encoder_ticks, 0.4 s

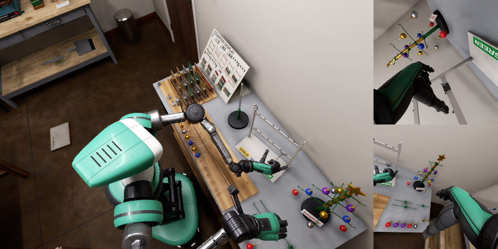R joints -2 128 36 95 114 -71 27, 506 -309 433, 0 0 -100, 100 0 0, 96, tips 15 -12 123, 21 106 124, 4 106 125, -13 107 122, -28 104 102. L joints 96 11 -114 77 -5 -63 29, 709 3 152, 83 55 -9, -55 84 -1, 71, tips 15 12 123, 15 -106 124, 6 -44 74, -10 -40 66, -21 -39 60. Torso joints 225. Base. Camera 354 -392 1301, -5 51 -86, 98 -12 -13
2024,3500,2457,3129,3345,1236,2352,96,15,-12,123,21,106,124,4,106,125,-13,107,122,-28,104,102,3142,2168,752,2927,1995,1327,2374,71,15,12,123,15,-106,124,6,-44,74,-10,-40,66,-21,-39,60,225,0,0,2048

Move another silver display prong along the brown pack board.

2025,3500,2457,3129,3345,1236,2352,96,15,-12,123,21,106,124,4,106,125,-13,107,122,-28,104,102,3148,2168,752,2960,2004,1298,2370,55,15,-1,124,15,-93,125,6,-44,74,-10,-40,66,-21,-39,59,225,0,0,2048
